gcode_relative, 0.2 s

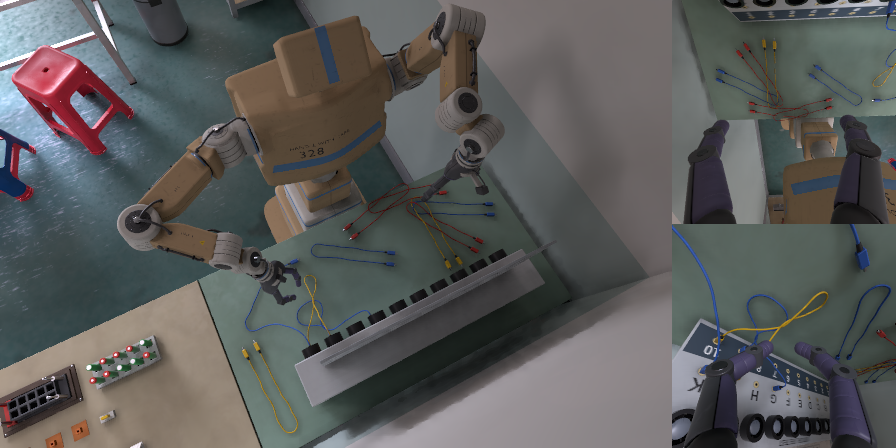R 402 -273 931, 35 35 -87, -71 71 0, 24, tips 0 -21 146, 0 20 147. L 394 193 1197, 0 0 -100, 0 -100 0, 126, tips 0 75 146, 0 -74 147. Base. Camera 663 -278 2144, -31 16 -94, 45 89 1

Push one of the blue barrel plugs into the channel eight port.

T1 G91 G1 X-20.9 Y4.5 Z-7.2 A-0.2 B-0.2 C8.2 S24.0
